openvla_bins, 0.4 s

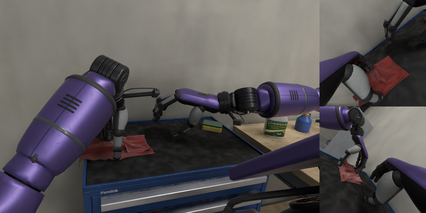R 27 77 902, -63 66 40, -73 -69 -1, 70, tips 26 33 218, 37 130 219, 7 130 219, -22 131 213, -48 135 191. L -172 144 810, -6 94 32, 29 33 -90, 115, tips 26 -12 218, 37 -154 219, 7 -152 219, -22 -153 212, -48 -156 191. Camera 431, 5 -95 -32

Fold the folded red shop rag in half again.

128 128 128 128 128 128 107 128 128 128 128 128 128 128 128 128 128 128 128 128 128 128 128 128 130 128 128 128 179 128 124 128 128 131 128 128 128 128 128 128 128 128 128 128
